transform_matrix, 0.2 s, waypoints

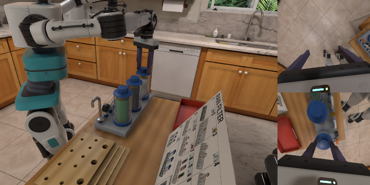R 518 -203 204, 0 0 -100, -46 89 1, 58. L 460 252 295, 0 0 -100, 21 -98 0, 128. Base. Camera 163 -1021 536, 33 82 -47, 93 -35 5
right matrix: -0.888 -0.460 -0.004 0.518 -0.460 0.888 0.004 -0.203 0.002 0.006 -1.000 0.204; gripper: 0.058
left matrix: 0.978 0.208 0.004 0.460 0.208 -0.978 -0.002 0.252 0.003 0.003 -1.000 0.295; gripper: 0.128
base: 0.000 0.000 0.000

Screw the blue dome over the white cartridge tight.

right matrix: -0.892 -0.453 -0.004 0.518 -0.453 0.892 0.004 -0.203 0.002 0.006 -1.000 0.205; gripper: 0.018
left matrix: 0.978 0.208 0.004 0.460 0.208 -0.978 -0.003 0.252 0.003 0.003 -1.000 0.295
